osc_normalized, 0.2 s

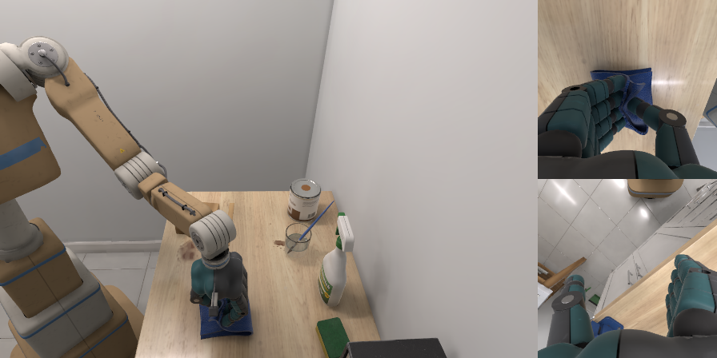R 659 -242 1108, 0 0 -100, 0 100 0, 156, tips 0 -96 181, 43 93 184, 14 93 184, -14 93 184, -43 93 184. L 634 263 983, 3 1 -100, -71 -70 -3, 1, tips 0 13 177, 43 -14 182, 14 -14 182, -14 -14 182, -43 -14 182. Camera 982 -21 1757, -48 61 -63, 75 65 6

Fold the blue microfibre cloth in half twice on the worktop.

[0.000, 0.000, 0.000, 0.000, 0.000, 0.000, -1.00, 0.000, 0.000, 0.000, 0.000, 0.000, 0.000, 0.000, 0.000, 0.000, 0.000, 0.000, 0.000, 0.000, 0.000, 0.000, -0.017, -0.020, -0.037, 0.000, 0.000, 0.000, 1.00, 0.000, 0.000, 0.000, 0.000, 0.000, 0.000, 0.000, 0.000, 0.000, 0.000, 0.000, 0.000, 0.000, 0.000, 0.000]
